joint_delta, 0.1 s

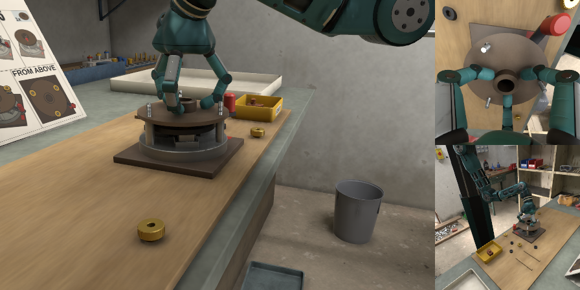R joints -43 15 99 -29 -85 -137, 425 251 90, 0 0 -100, -100 8 0, 50, tips 0 -34 138, 29 17 138, -29 17 138. Torso joints 794. Base. Camera 21 681 237, 58 -74 -34, -78 -62 2

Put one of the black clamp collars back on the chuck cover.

R501504517501482490501t500500500i501501500m500500500
